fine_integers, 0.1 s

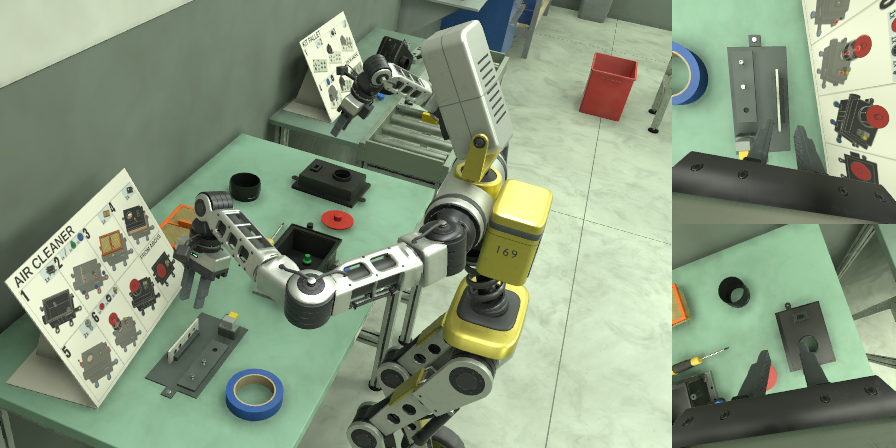R 458 -275 224, 40 -4 -92, -9 -100 1, 39. L 503 399 103, 7 27 -96, 97 -25 0, 30. Base. Camera -91 1363 1075, 25 -79 -56, -92 -37 11
45758,-27451,22391,30506,-1283,6366,3880,50323,39901,10322,-23353,-18084,-3302,2954,0,0,0

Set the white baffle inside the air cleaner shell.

45771,-27474,22360,30503,-1284,6361,3880,49942,42353,7816,-21346,-20316,-2879,2954,-4,0,0
